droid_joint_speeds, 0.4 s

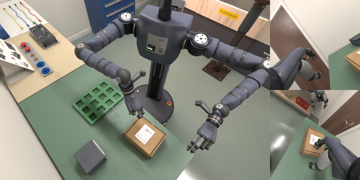R joints 84 23 -82 101 75 -66 21, 501 46 147, -3 -6 -100, 52 85 -7, 55, tips 15 12 124, 24 82 125, 6 82 125, -10 41 67, -21 39 60. L joints 71 88 -89 115 -40 -15 125, 570 362 177, 68 -19 -71, -69 18 -71, 55, tips 15 -12 125, 24 -81 125, 7 -81 125, -10 -40 66, -21 -39 59. Torso joints 700. Base. Camera 849 201 896, -51 -24 -82, -43 90 1

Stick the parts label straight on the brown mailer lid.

[0.08, 0.63, 0.17, 0.55, 0.28, -0.13, -0.10, 0.42, 0.000, 0.000, 0.000, 0.000, 0.000, 0.000, 0.000, 0.000, 0.000, 0.000, 0.000, 0.000, 0.000, 0.000, 0.000, 0.03, 0.02, 0.04, -0.06, -0.01, 0.10, 0.04, 0.43, 0.000, 0.000, 0.000, 0.000, 0.000, 0.000, 0.000, 0.000, 0.000, 0.000, 0.000, 0.000, 0.000, 0.000, 0.000, -0.004, 0.000, 0.000, 0.000]
